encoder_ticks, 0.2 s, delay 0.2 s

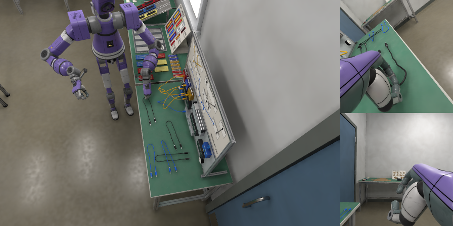R joints 16 59 -12 123 0 -40 93, 521 -285 309, 71 33 -61, 70 -44 57, 9, tips 18 30 106, 18 64 108, 6 44 74, -10 40 66. L joints 26 37 -40 102 15 -53 34, 454 158 18, 8 -1 -100, -97 21 -8, 0, tips 17 -38 107, 19 -51 108, 7 -45 63, -10 -44 55. Torso joints 525. Base. Camera 1486 -201 1576, -45 27 -85, 39 92 8
2225,2721,1916,3448,2046,1597,3111,9,18,30,106,18,64,108,6,44,74,-10,40,66,2339,2466,1592,3208,2222,1445,2436,0,17,-38,107,19,-51,108,7,-45,63,-10,-44,55,525,0,0,2048

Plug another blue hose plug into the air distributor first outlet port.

2225,2720,1916,3448,2046,1596,3111,9,18,29,106,18,64,108,6,44,74,-10,40,66,2310,2472,1591,3206,2209,1460,2443,0,18,-46,103,21,-44,104,7,-45,63,-10,-43,56,525,0,0,2048
